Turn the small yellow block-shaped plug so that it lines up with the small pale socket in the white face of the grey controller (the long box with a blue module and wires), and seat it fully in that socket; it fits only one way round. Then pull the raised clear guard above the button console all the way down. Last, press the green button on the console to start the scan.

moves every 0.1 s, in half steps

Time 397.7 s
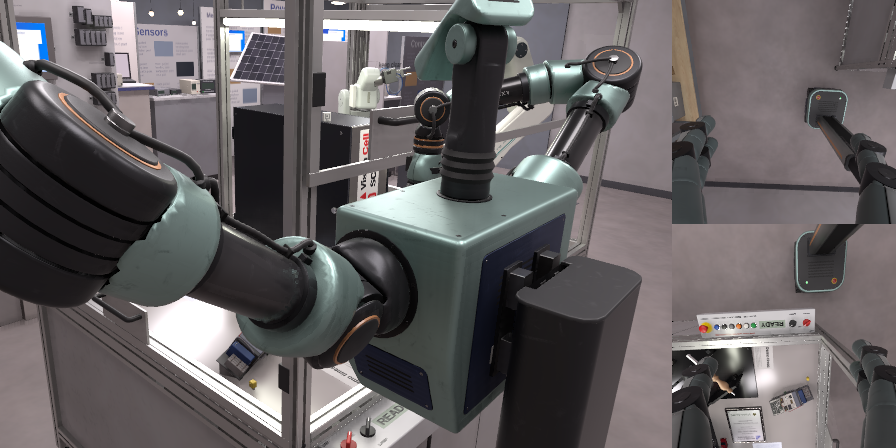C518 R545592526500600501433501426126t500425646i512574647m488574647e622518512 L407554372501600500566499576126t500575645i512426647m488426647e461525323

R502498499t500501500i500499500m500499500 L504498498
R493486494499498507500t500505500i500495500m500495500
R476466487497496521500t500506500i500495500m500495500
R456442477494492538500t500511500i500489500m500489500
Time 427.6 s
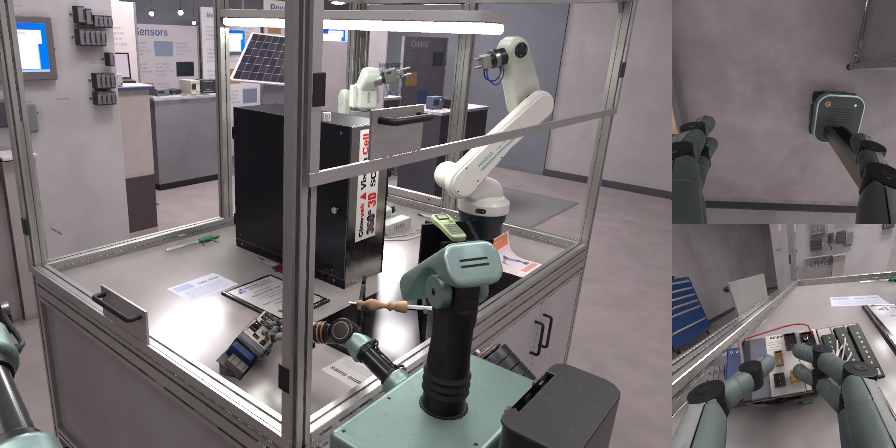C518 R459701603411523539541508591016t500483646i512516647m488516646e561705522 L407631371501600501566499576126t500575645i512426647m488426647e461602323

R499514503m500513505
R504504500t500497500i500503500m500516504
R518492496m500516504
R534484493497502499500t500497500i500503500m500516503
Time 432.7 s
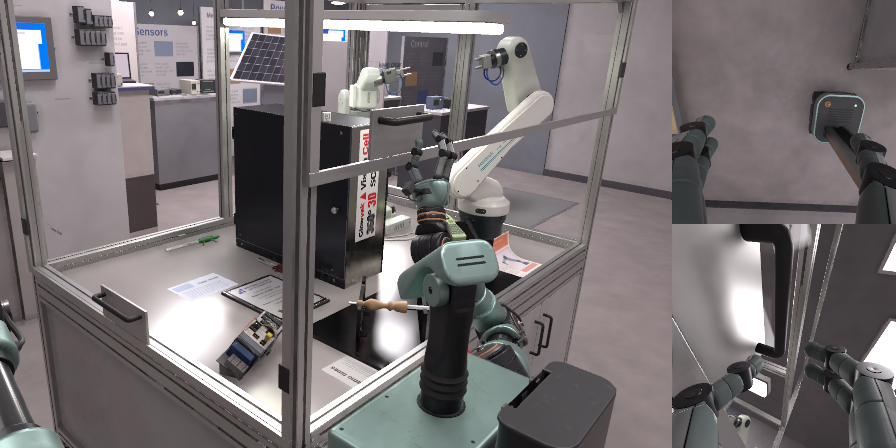C518 R549555552496414551562458434039t500471646i512528647m488528647e601664543 L407631372501600500566499576126t500575645i512426647m488426647e461602323

hold
hold
hold
R496492502499498498500
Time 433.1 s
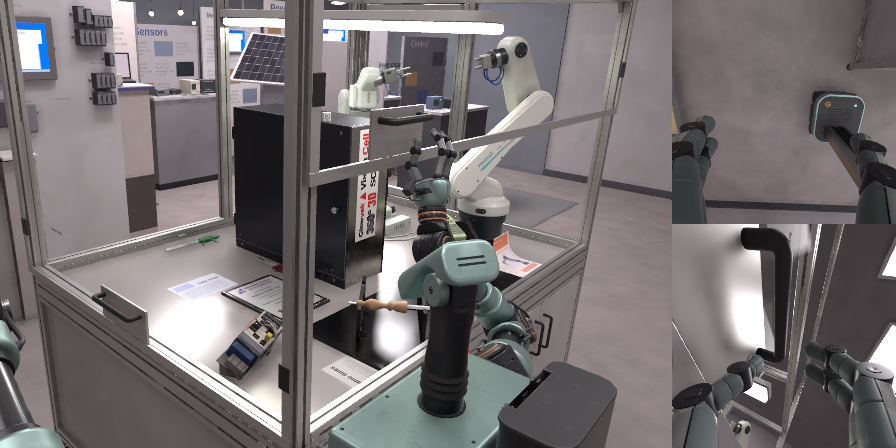C518 R548555552494414550562457434039t500471646i512528647m488528647e604662543 L407631372501600500566499576126t500575645i512426647m488426647e461602323

R495482503495496494500
R493470503492492488500
R490460502491490485500
R487456506491488485500
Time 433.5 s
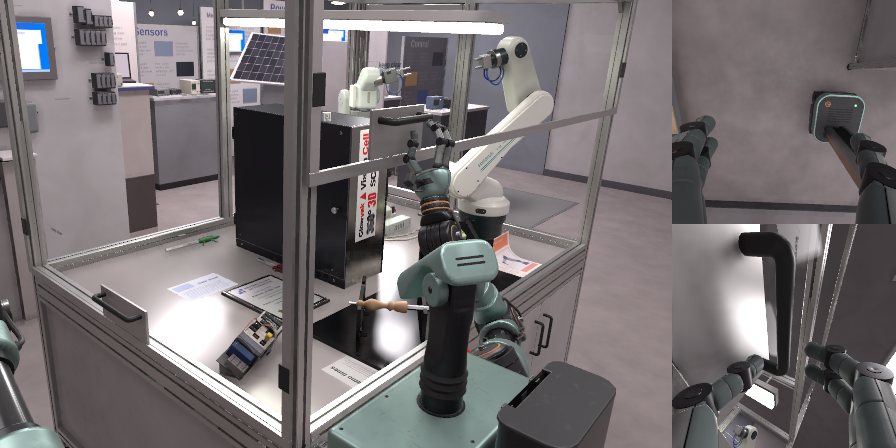C518 R546550553485417554562450439039t500471646i512528647m488528647e597661545 L407631372501600500566499576126t500575645i512426647m488426647e461602323

R484456508492486484500
R486466507493490486500
R492474502495494489500
R497486499497496495500
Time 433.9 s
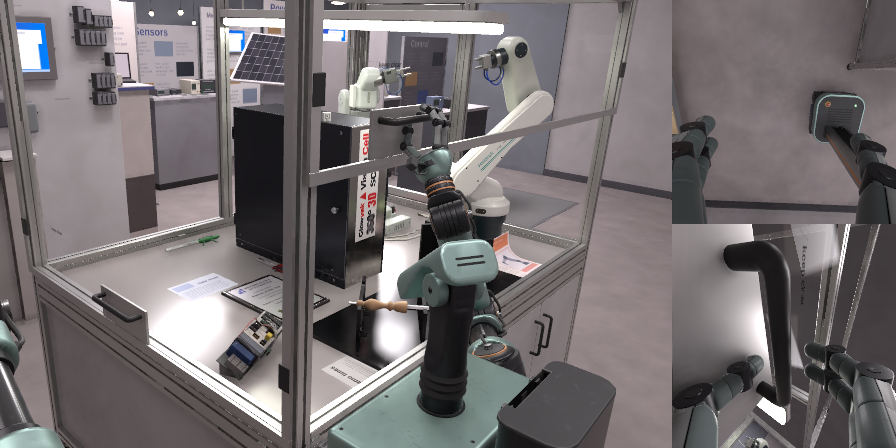C518 R542542554473422557560441447039t500471646i512528647m488528647e586658548 L407631372501600500566499576126t500575645i512426647m488426647e461602323

hold
hold
Rt500505500i500495500m500496500
Rt500506500m500495500
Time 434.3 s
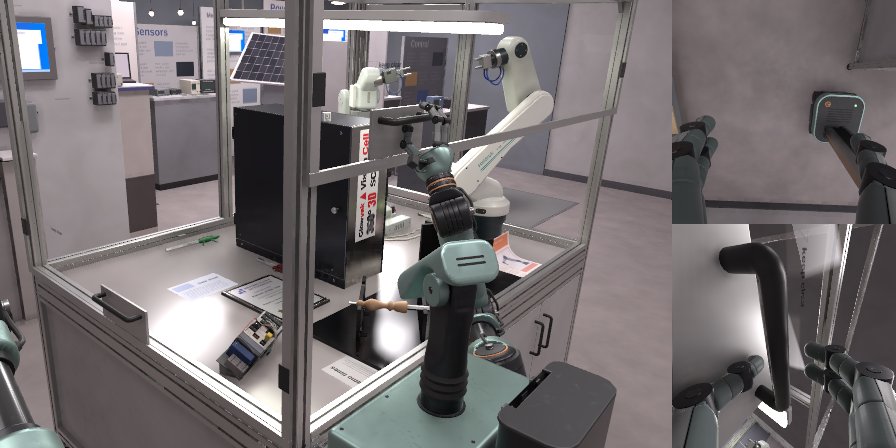C518 R542542554472423557560440448037t500473646i512527647m488527647e585658548 L407631372501600500566499576126t500575645i512426647m488426647e461602323

Rt500506500i500495500m500495500
Rt500506500i500495500m500495500
Rt500506500i500495500m500495500
Rt500506500i500495500m500495500
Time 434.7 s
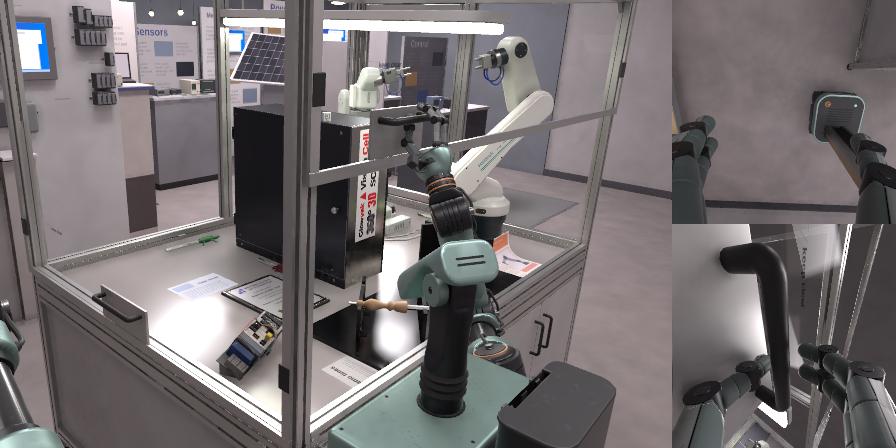C518 R542542554472422557560440448023t500480646i512520647m488521647e585658548 L407631372501600500566499576126t500575645i512426647m488426647e461602323

Rt500506500i500495500m500495500
Rt500506500i500495500m500495500
Rt500506500i500495500m500495500
Rt500500499i500494500m500495500
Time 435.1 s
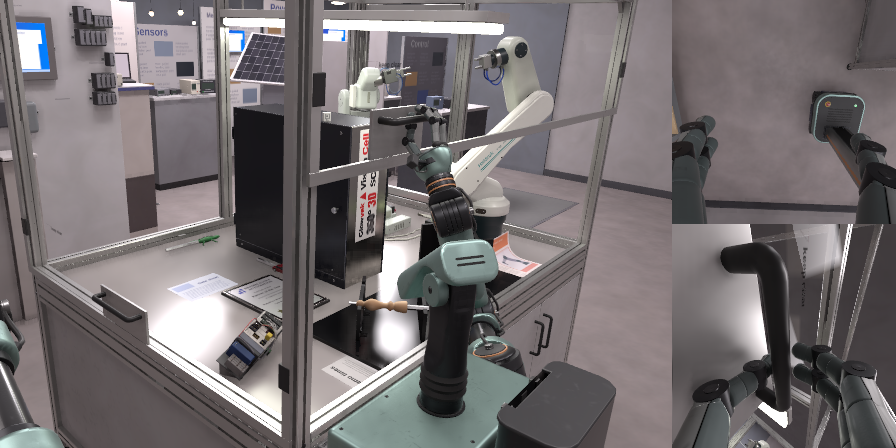C518 R542542555472423557560440448011t500487646i512515647m488515647e585658548 L407631372501600500566499576126t500575645i512426647m488426647e461602323

Rt500499499i500494500m500495500
Ri500494500m500495500
Ri500494500m500495500
Ri500494500m500494500
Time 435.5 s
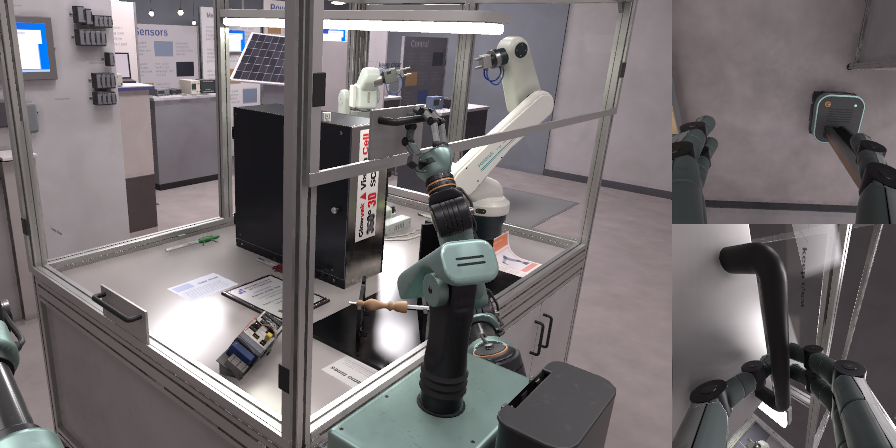C518 R542542554472422557560440447007t500485646i512509647m488510647e585657548 L407631372501600500566499576126t500575645i512426647m488426647e461602323

Ri500498500m500497500
Rt500507498i500496498m500496498
Rt500515493i500491494m500491494
Rt500517492i500489494m500489494
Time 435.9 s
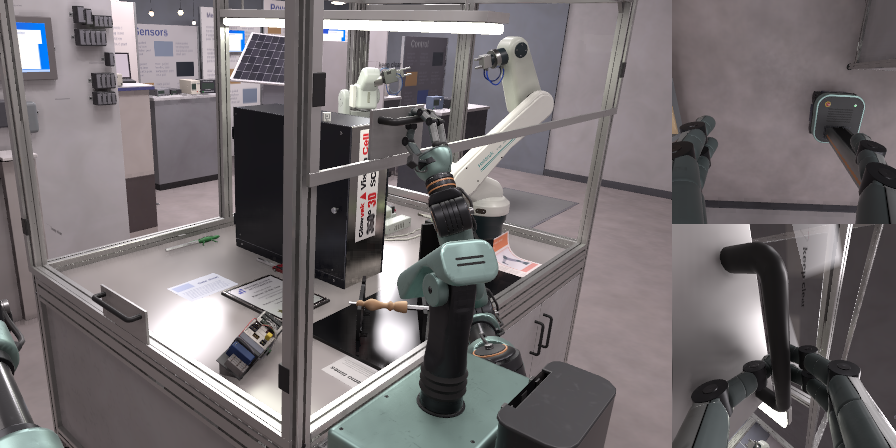C518 R542542555472423557560440448000t500488645i512502645m488506646e585658548 L407631372501600500566499576126t500575645i512426647m488426647e461602323

R505500496t500517491i500490494m500487493
R506510495500502504500t500517492i500490495m500485493
R506526493500504509500t500518491i500488494m500483491
R506552493500506513500t500518490m500484492
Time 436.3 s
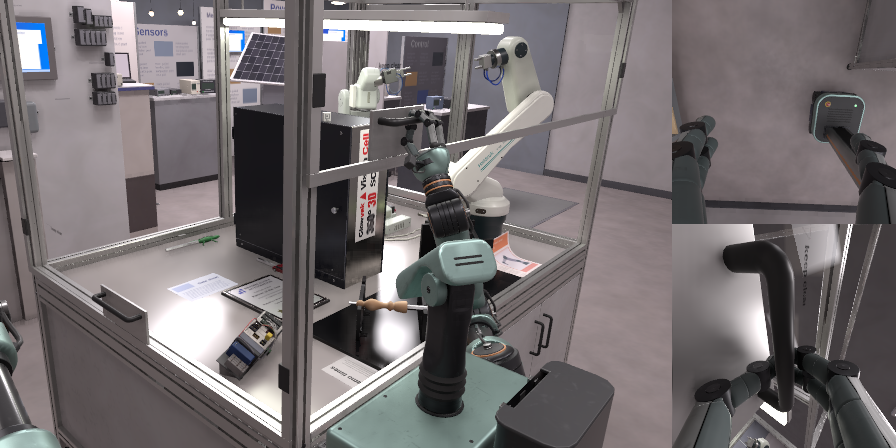C518 R542543555475422557561442447000t500491644i512502644m488507646e584659548 L406631372501600501566499576126t500575645i512426647m488426647e461602323

R506576493499506516500
R507594492499508521500
R507600492502508523500
R507604492507506523500t500519489i500487493m500481490
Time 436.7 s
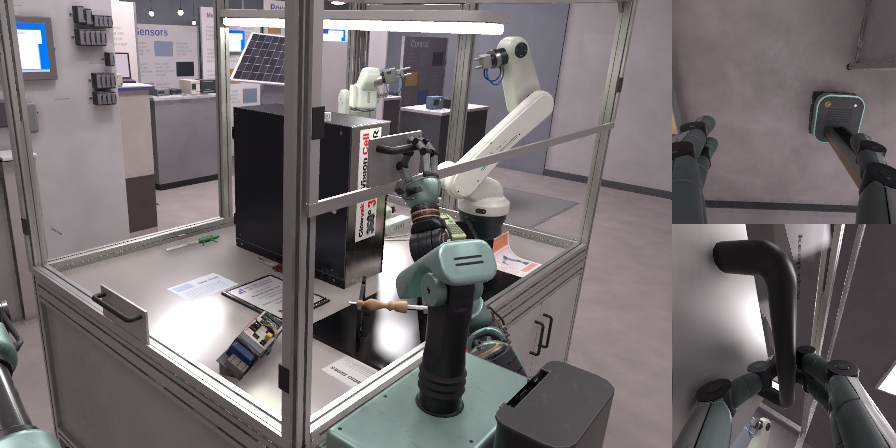C518 R542557555486420558565448444000t500492643i512501644m488508647e592670544 L406631372501600501566499576126t500575645i512426647m488426647e461602323

R509606491508504521500
R509606491509502518500
R507604492510502517500
R506604495512502516500 L502498499
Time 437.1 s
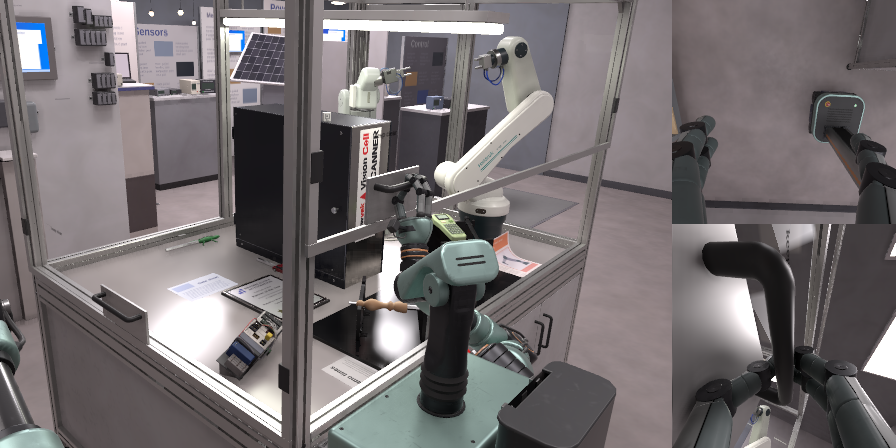C518 R542580555497416554568459440000t500490645i512499644m488507648e606677537 L407631372501600501566499575126t500575645i512426647m488426647e461602323

R505602497509500515500i500490494
R505598497509500514500
R505594496
R505594496505500511500
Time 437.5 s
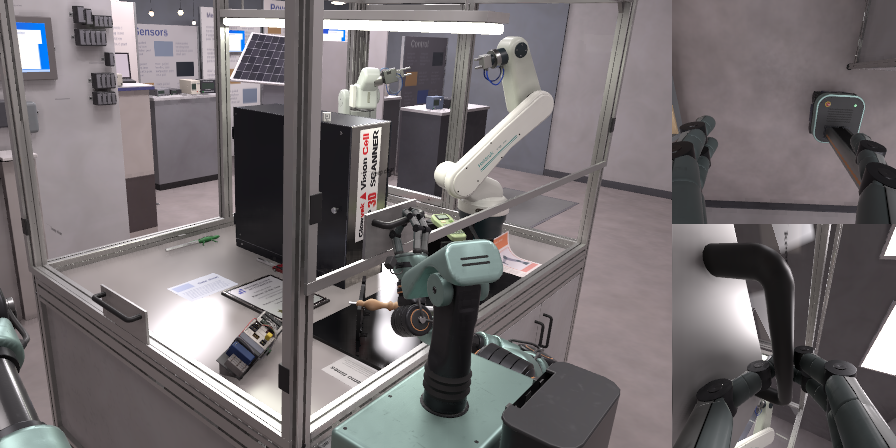C518 R542600555497415553569460439000t500491645i512500645m488507648e615681530 L408630372500600500566499576126t500575645i512426647m488426647e461602323

R505594496502500508500i500487493
R506596495500500504500
R508598494496502500500
R508600494491502495500
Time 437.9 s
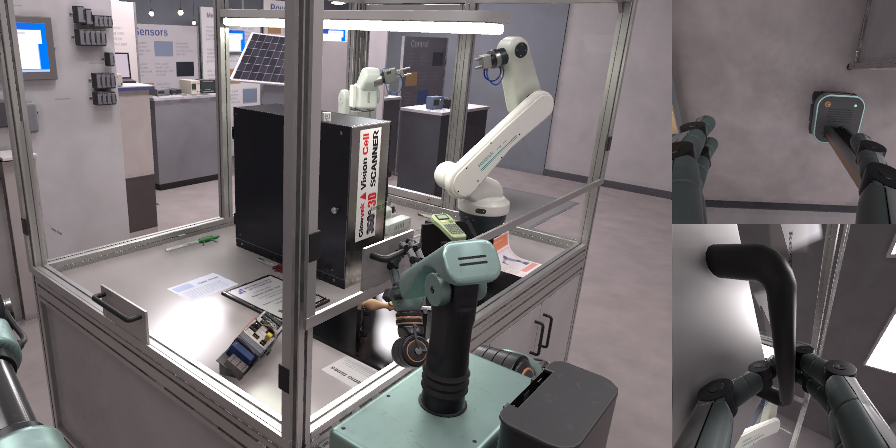C518 R541617555495417555568456441000t500492644i512500645m488508648e622686521 L407631372501600500565499576126t500575645i512426647m488426647e461602323

R510602493487500491500
R509602491485500487500t500520489i500486492m500479489
R507604492483500483500
R508604494482500480500 L503498496
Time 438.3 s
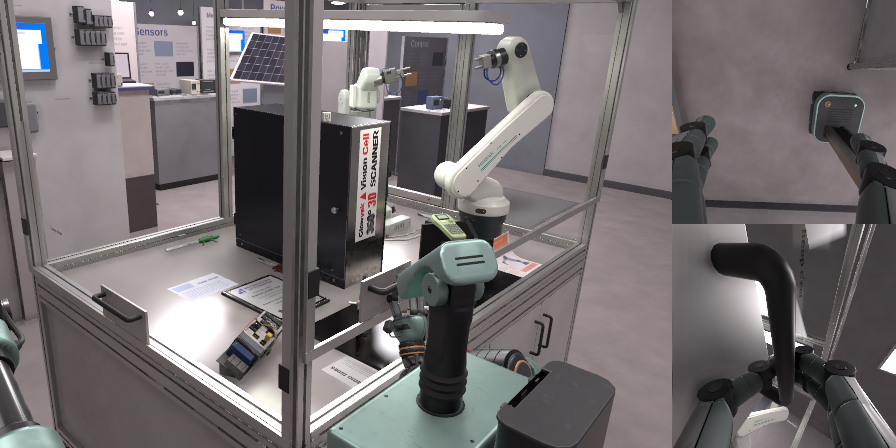C518 R541640555487424564562444446000t500492644i512499644m488507647e628691511 L407631372501600500566499576126t500575645i512426647m488426647e461602323

R508602494481498478500
R508602494480498476500
R509602496479496474500
R509604496478496473500
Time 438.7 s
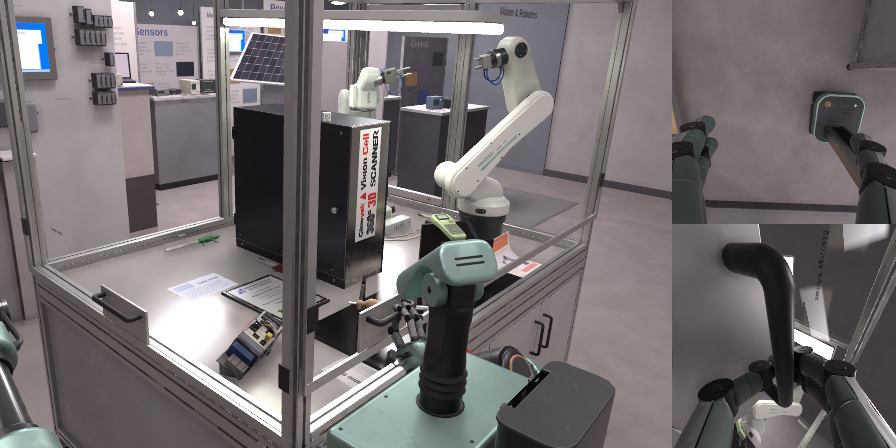C518 R541659555474436572552427455000t500492644i512499644m488506647e635688504 L406631372501600500566499576126t500575645i512426647m488426647e461602323

R509602496478496473500
R509600496479496474500t500520488
R511592495480494476500t500520488i500486493
R511580495484494479500
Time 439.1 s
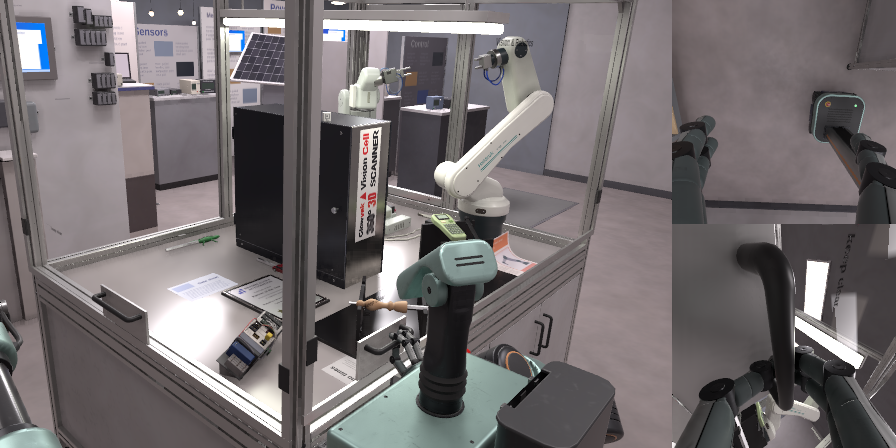C518 R541678556461452578539414467000t500493644i512498644m488505646e640685498 L406631372501600500566499576126t500575645i512426647m488426647e461602323

R510570493484496481500
R508560494486496484500m500482491
R509552496490496487500
R511546495490496489500
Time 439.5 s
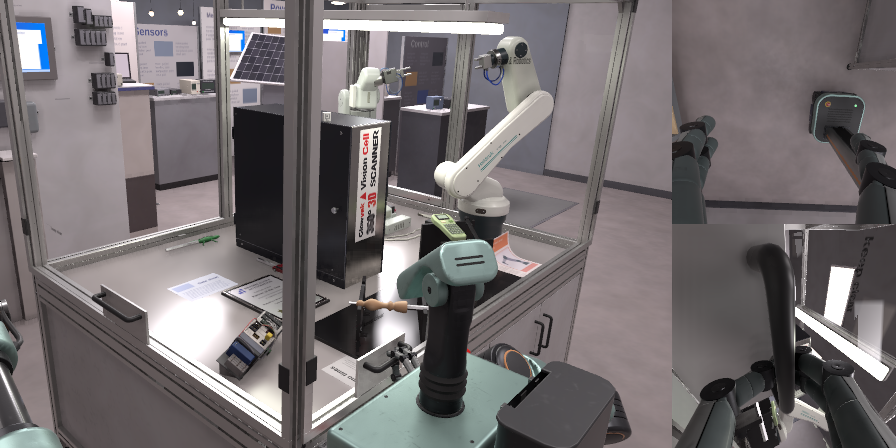C518 R540689556454463580530408474000t500494644i512498644m488504646e642684496 L406631372501600500566499576126t500575645i512426647m488426647e461602323

R511542495490496489500m500481490
R511534495491498491500i500486492 L504498500
R511526495
Rt500519489
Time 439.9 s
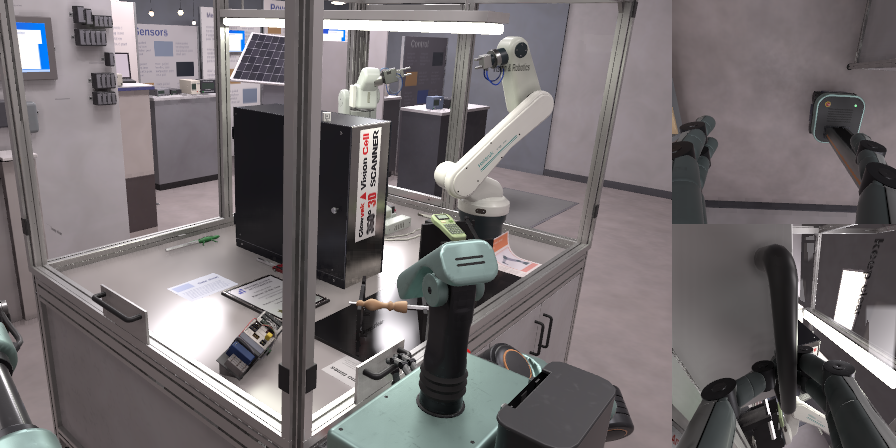C518 R540694556450468581525406478000t500496643i512500645m488506647e642683496 L406631372501600500566499576126t500575645i512426647m488426647e461602323

R511518495496500497500
hold
Rt500517489
Rt500513492i500487493m500483492
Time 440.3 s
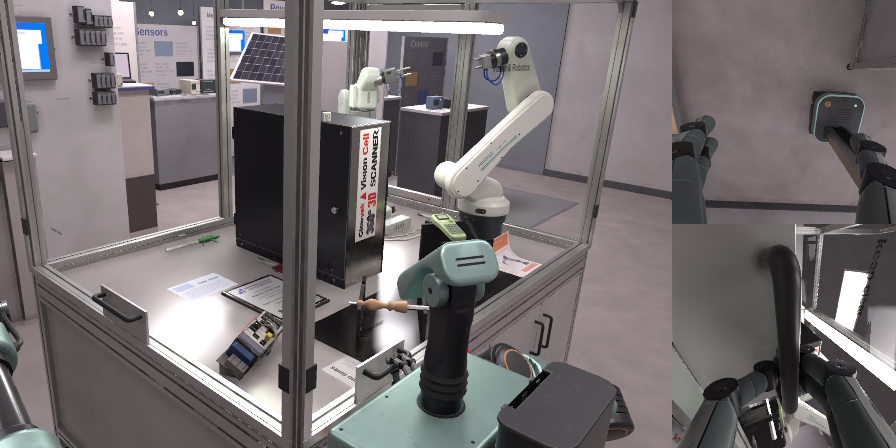C518 R540694556450469581524405479000t500497643i512501645m488507647e642682497 L406631372501600501566499576126t500575645i512426647m488426647e461602323

Rt500504498i500495498m500494498
Rt500499500i500501500m500501500
Rt500498500i500501499m500501499
Rt500496500i500500499m500500499
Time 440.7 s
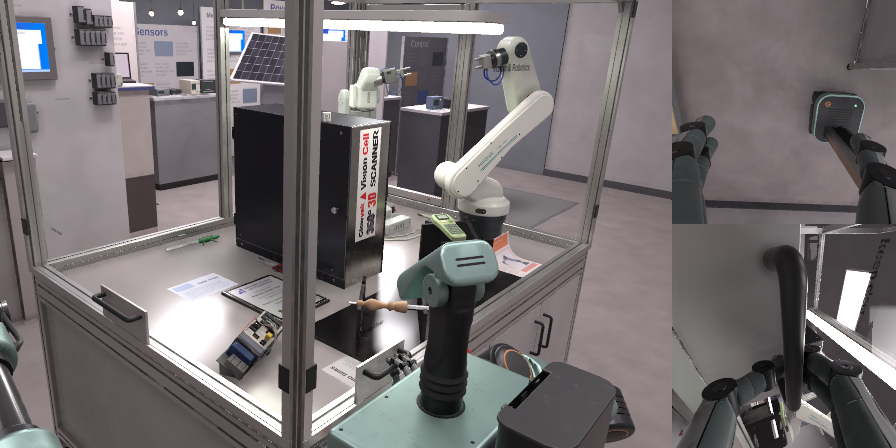C518 R540695556450470581524405480000t500495644i512508648m488514649e643683496 L406631372501600500566499576126t500575645i512426647m488426647e461602323

Rt500495500i500499498m500499498
Rt500486501i500510498m500506497
Rt500479501i500515497m500514496
Rt500480502i500524497m500518496
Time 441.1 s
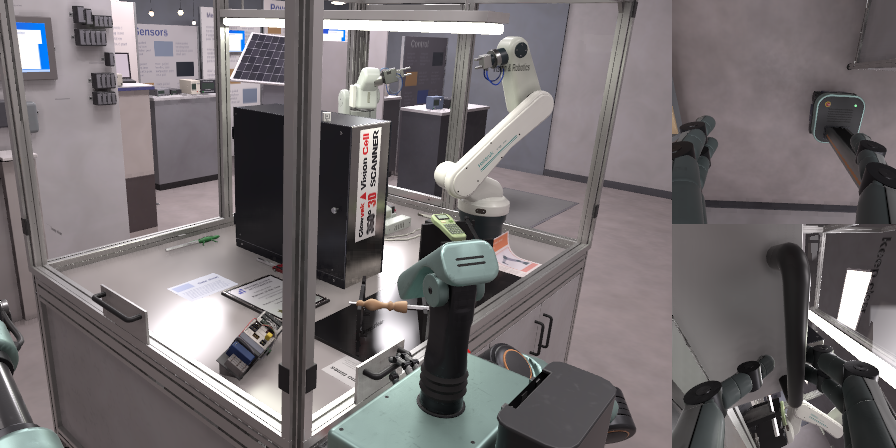C518 R541696555450470581524405480026t500478645i512519646m488524646e643683495 L407631372501600500566499576126t500575645i512426647m488426647e461602323

Rt500486501i500523498m500516497
Ri500512501m500507500
Ri500501501m500500501
R502500499i500496502m500496502
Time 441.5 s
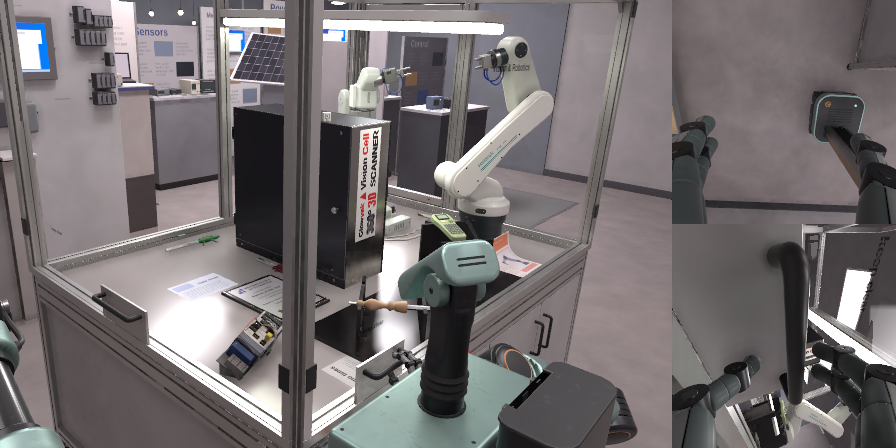C518 R541696555450470581524405480048t500469646i512534646m488533646e643683495 L407631372501600500566499576126t500575645i512426647m488426647e461602323

R504496489i500496501
R509494478
R518500467500502500500
R526508461i500499500
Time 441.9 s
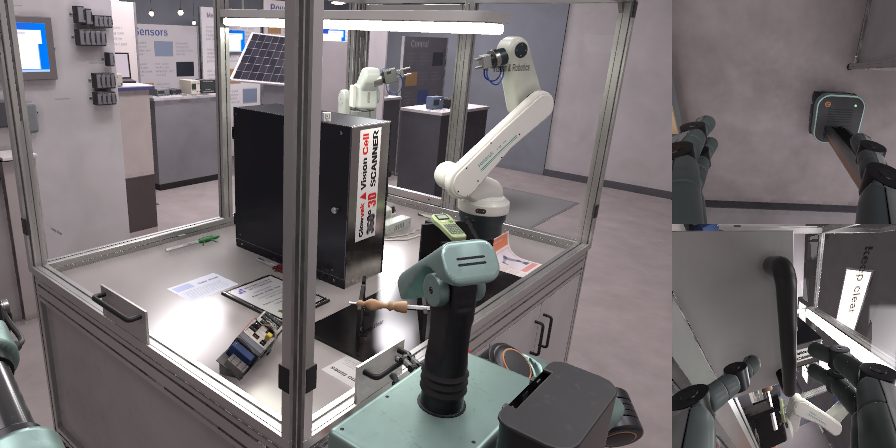C518 R544696550451470582524405480045t500468646i512531647m488531647e644682492 L407631372501600500566499576126t500575645i512426647m488426647e461602323

R530510460497502499500
R530510464496502502500
R527514492486506513500
R525516519474510525500t500504500i500496500m500496500
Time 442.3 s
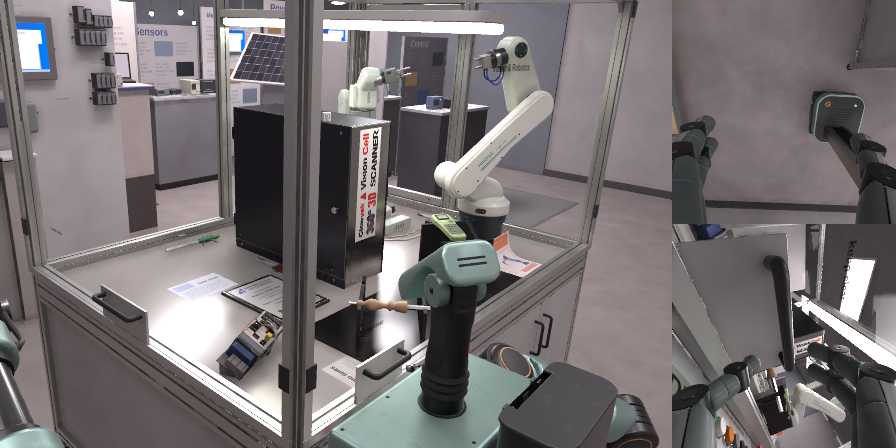C518 R549698545453473584526405484045t500468646i512531647m488531647e647680484 L407631372501600500566499576126t500575645i512426647m488426647e461602323

R522516534467514533500t500505500i500495500m500495500
R522518534467514533500t500505500i500495500m500495500
R523518531468516535500t500505500i500495500m500495500
R520516528470516536500t500509500i500492500m500491500
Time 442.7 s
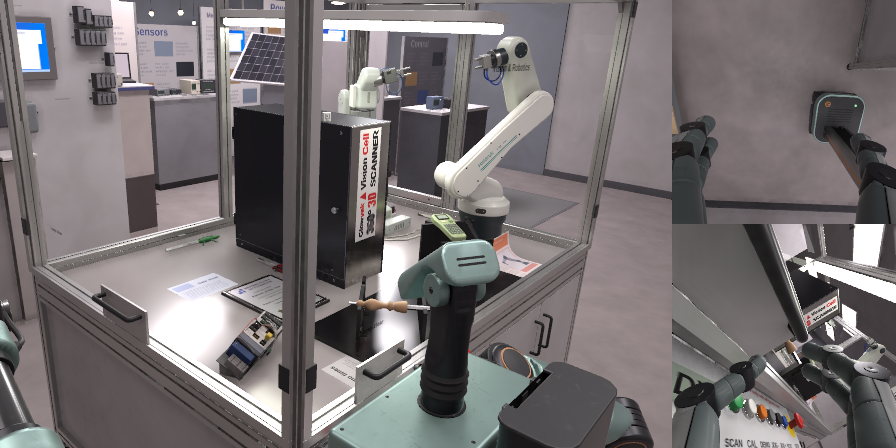C518 R555703553470486594551414503032t500475646i512524647m488524647e646683485 L407631372501600500566499576126t500575645i512426647m488426647e461602323

R518516529471516538500t500505500i500495500m500495500
R514516529471516538500t500505500i500495500m500495500
R511516528471516538500t500504500i500495500m500496500
R508516527473516537500t500506498i500496499m500495499
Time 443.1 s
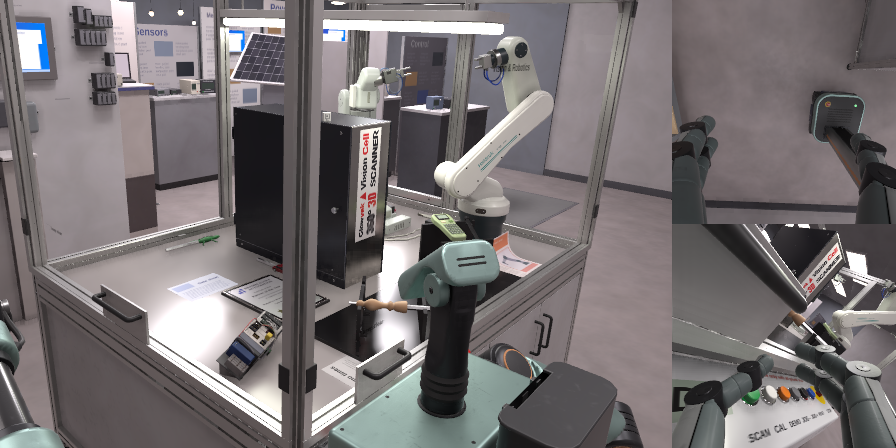C518 R558707559483499598573433512019t500482645i512518647m488518647e643686487 L407631372501600500566499576126t500575645i512426647m488426647e461602323

R505516524475516536500t500502500i500497500m500497500
R502514523475516536500t500505499i500496499m500496499
R500514520474518539500t500498501i500501500m500501500
R497514517473518537500t500498500i500500501m500501500
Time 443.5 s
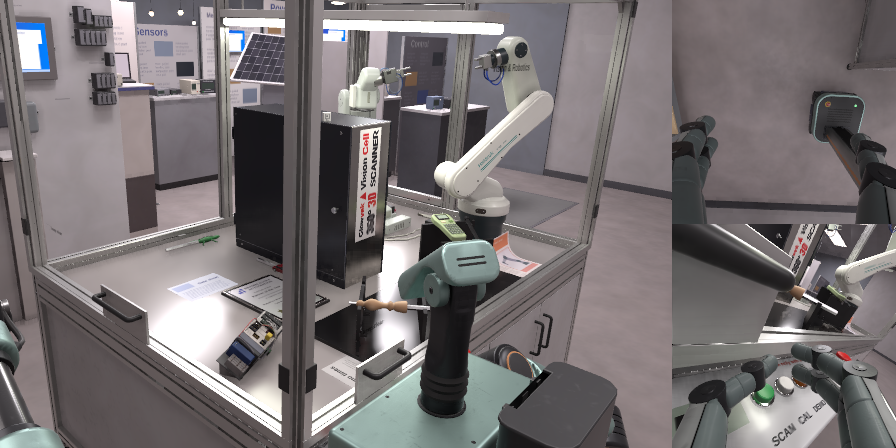C518 R558710564493514599590458512014t500484645i512516646m488515646e640690492 L407631372501600500566499576126t500575645i512426647m488426647e461602323

R495514513473520537500t500498501i500501501
R495514513475518536500
R494512511479516530500
R494508507483512521500
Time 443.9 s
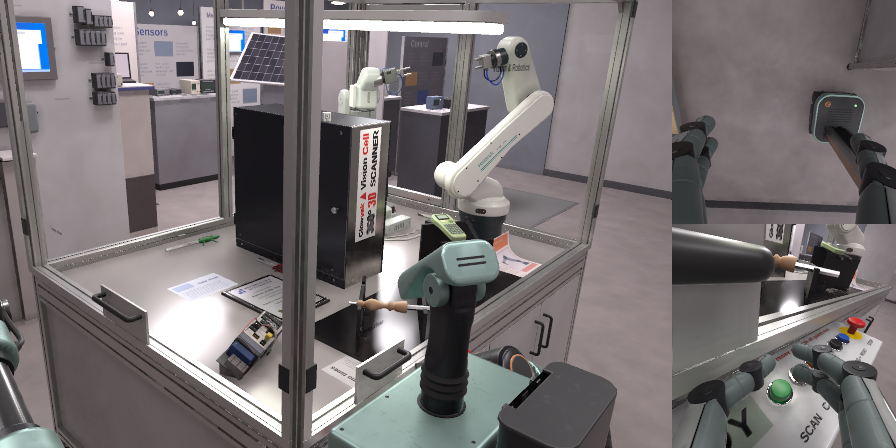C518 R557714567500530595598482506016t500483646i512516647m488516646e635693497 L407631372501600500566499576126t500575645i512426647m488426647e461602323

R496506502489508514500
R498502501493506510500
hold
hold
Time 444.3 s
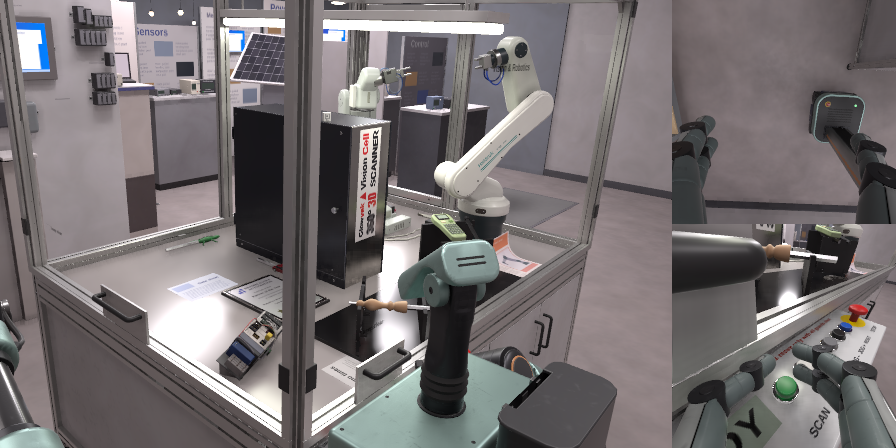C518 R556714567502534594599488503016t500483646i512516647m488516646e633695498 L407631372501600500566499576126t500575645i512426647m488426647e461602323

hold
R496502500
R490508498
R488512497
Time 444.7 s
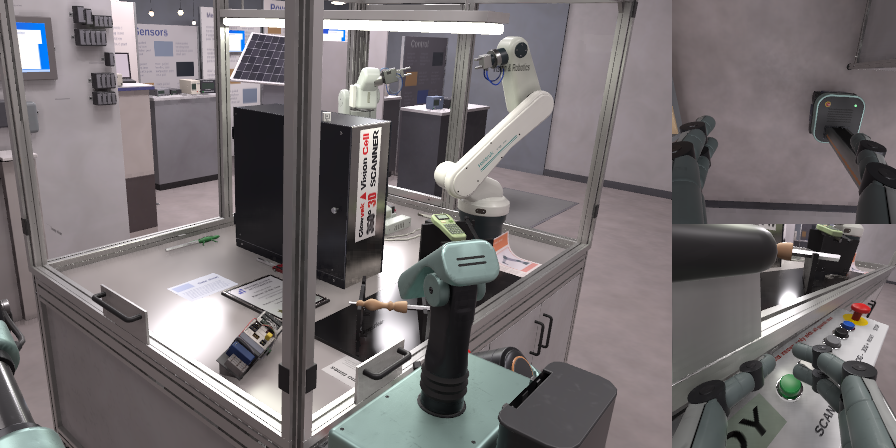C518 R555716567502534594599488503016t500483646i512516647m488516646e631699494 L407631372501600500566499576126t500575645i512426647m488426647e461602323

R488514497
R494514496
R501514497
R504514498
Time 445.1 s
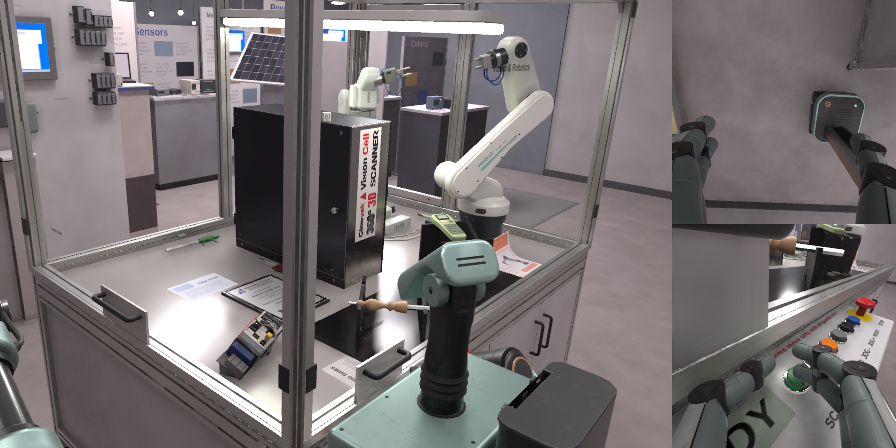C518 R553719566502534594599487503016t500483646i512516647m488516646e627706486 L407631372501600500566499576126t500575645i512426647m488426647e461602323

R502512499
R502508499498500501500
R502506499
hold
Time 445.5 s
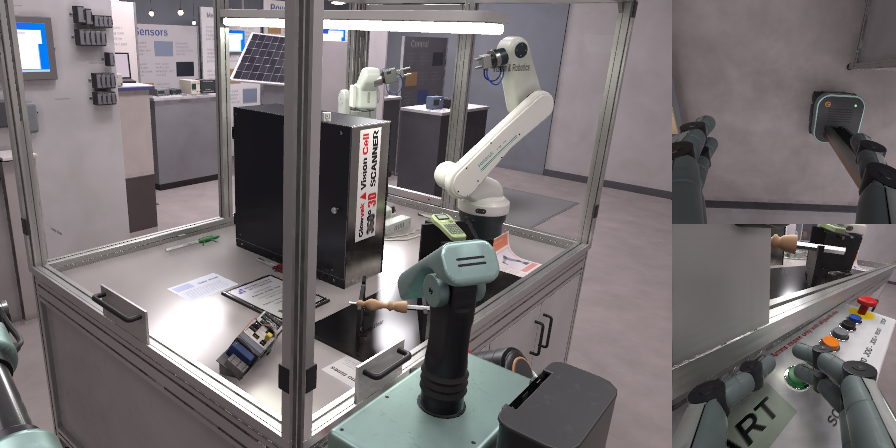C518 R553719566501534594599488503016t500483646i512516647m488517647e627706485 L407631372501600501566499576126t500575645i512426647m488426647e461602323

hold
R504506500m500498500
hold
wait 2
R504494498
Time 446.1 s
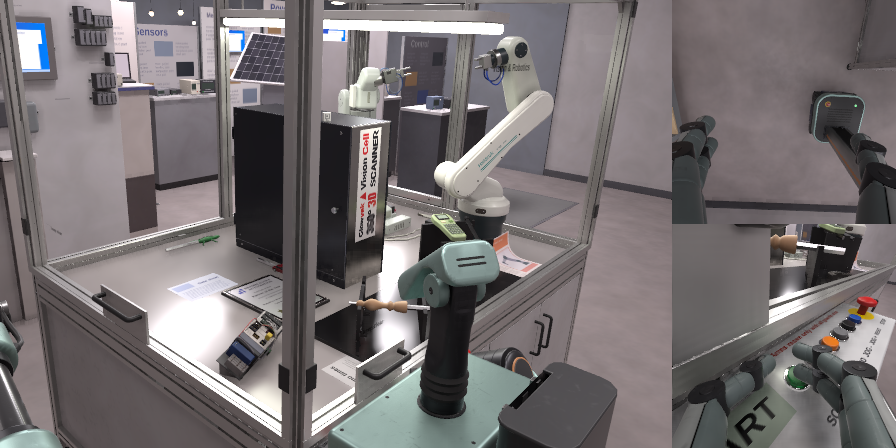C518 R553719566501534594599487503016t500483646i512516647m488516647e627706485 L407631372501600501566499576126t500575645i512426647m488426647e461602323

R507482497500500500500
R505472497
R510468498502502499500
R532466498509508487500
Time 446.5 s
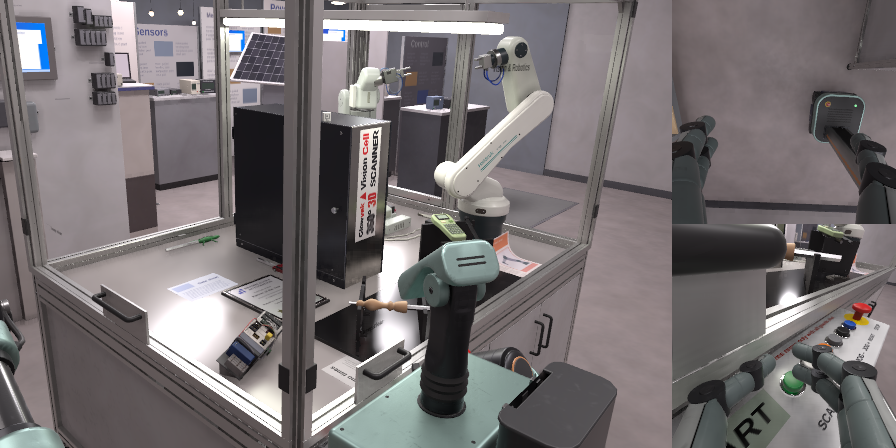C518 R554715566502534594599487503015t500483646i512516647m488515647e630702491 L407631372501600500566499576126t500575645i512426647m488426647e461602323

R557468500519516474500m500501500
R569466496522520467500
R572462493524520467500t500496500i500503500m500504500
R571458487526520466500t500488500i500512500m500512500
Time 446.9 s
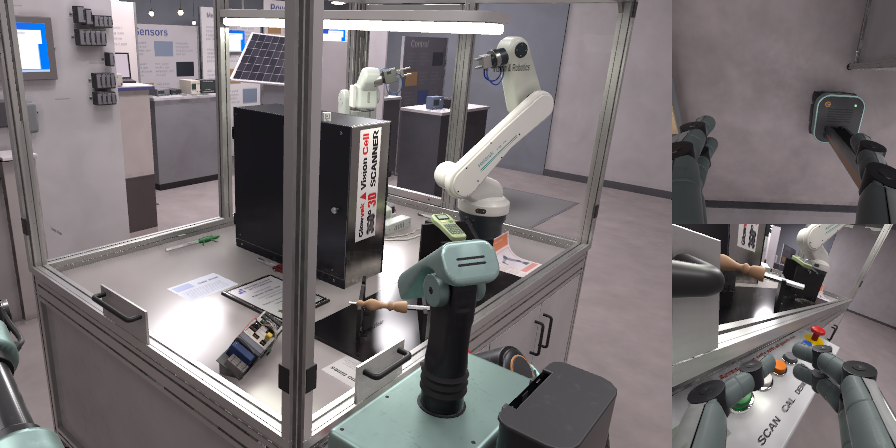C518 R568707565519517597594467488017t500483646i512516647m488517647e634697492 L407631372501600500566499576126t500575645i512426647m488426647e461602323

R568458484525522468500t500497500i500503500m500503500
R556462483520520473500t500492500i500509500m500509500
R542470487517516479500t500497500i500503500m500503500
R529480491511510486500t500488500i500512500m500512500
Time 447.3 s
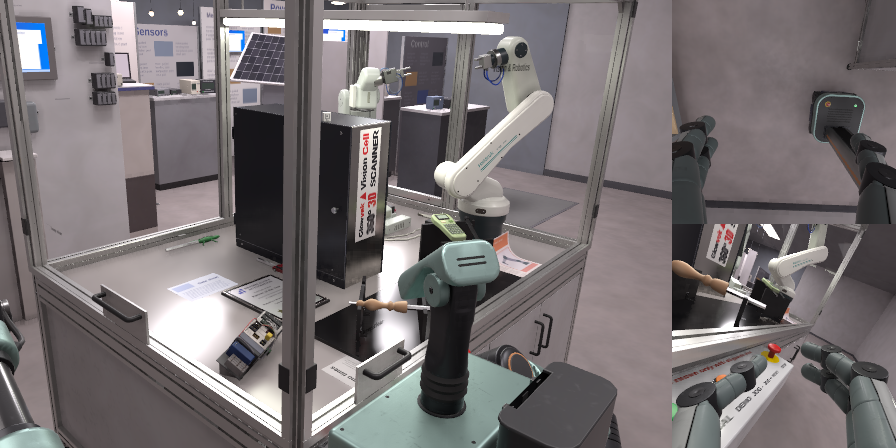C518 R579699562533498594583453470035t500474646i512525647m488525647e638693491 L407631372501600500566499576126t500575645i512426647m488426647e461602323

R517488494507506492500t500483500i500517500m500517500
R509492496505504496500t500482500i500519500m500519500
hold
hold
